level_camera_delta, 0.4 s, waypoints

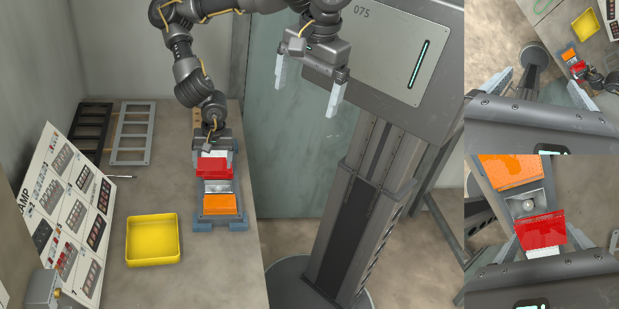R -10 867 939, 0 100 0, -100 0 -5, 90. L 161 426 657, 0 100 0, -70 0 71, 110. Base. Camera 967, 4 66 75, 100 -6 0

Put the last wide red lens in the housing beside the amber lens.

R520506457500498500494 L500500500 B500500500
